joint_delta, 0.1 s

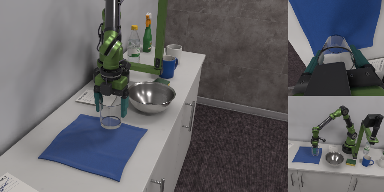R joints -29 25 -5 105 -13 58 7, 372 173 819, 0 0 -100, 0 -100 0, 81. Camera 1123 525 1332, -83 -27 -48, -33 94 4

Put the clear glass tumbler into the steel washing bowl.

R495474499493485540494495
